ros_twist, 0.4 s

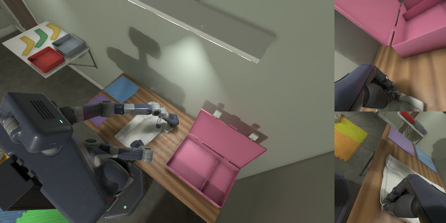R 277 -77 29, 1 2 -100, 24 97 3, 0, tips 14 42 125, 21 52 126, 3 51 125, -12 47 121, -28 49 109. L 577 -173 40, 4 -8 -100, -50 86 -9, 0, tips 15 -41 125, 21 -53 126, 4 -51 125, -12 -47 121, -27 -49 110. Base. Camera 106 -389 1161, 42 25 -87, 59 -80 6

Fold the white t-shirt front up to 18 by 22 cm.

right_twist: {linear: {x: -0.001, y: 0.014, z: 0.024}, angular: {x: -0.06, y: -0.01, z: 0.00}}
right_gripper: {position: 0.000}
right_thumb: {thumb_x: 0.000, thumb_y: 0.000, thumb_z: 0.000}
right_index: {index_x: 0.000, index_y: 0.000, index_z: 0.000}
right_middle: {middle_x: 0.000, middle_y: 0.000, middle_z: 0.000}
right_ring: {ring_x: 0.000, ring_y: 0.000, ring_z: 0.000}
right_little: {little_x: 0.000, little_y: 0.000, little_z: 0.000}
left_twist: {linear: {x: 0.005, y: 0.040, z: 0.057}, angular: {x: -0.13, y: 0.02, z: 0.00}}
left_gripper: {position: 0.000}
left_thumb: {thumb_x: 0.000, thumb_y: 0.000, thumb_z: 0.000}
left_index: {index_x: 0.000, index_y: 0.000, index_z: 0.000}
left_middle: {middle_x: 0.000, middle_y: 0.000, middle_z: 0.000}
left_ring: {ring_x: 0.000, ring_y: 0.000, ring_z: 0.000}
left_little: {little_x: 0.000, little_y: 0.000, little_z: 0.000}
cmd_vel: {linear: {x: 0.000, y: 0.000}, angular: {z: 0.000}}
